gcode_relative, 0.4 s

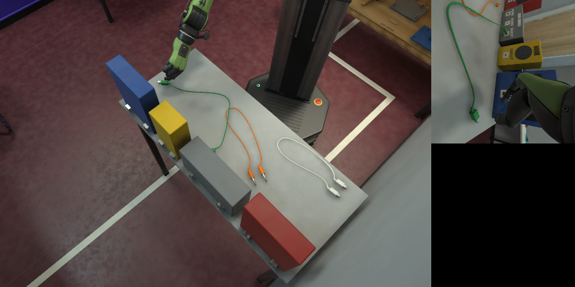R 450 -440 89, 28 -63 -72, 91 40 0, 16, tips 15 25 124, 15 69 126, 6 43 74, -10 40 66. Camera 1082 23 1029, -40 -18 -90, -35 94 -3

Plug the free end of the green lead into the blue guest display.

G91 G1 X-8.9 Y-11.7 Z-36.3 A-0.3 B0.3 C1.1 S15.8
